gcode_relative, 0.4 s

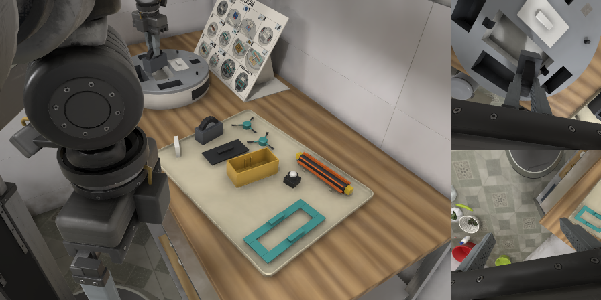R 348 -167 336, 0 0 -100, 0 100 0, 110. L 75 690 158, 0 -1 -100, 89 -46 0, 16. Base. Camera 478 -370 668, -12 76 -64, 99 16 0

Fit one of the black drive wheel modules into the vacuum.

T2 G91 G1 X-40.8 Y74.2 Z1.4 A0.1 B0.0 C-15.0 S0.2
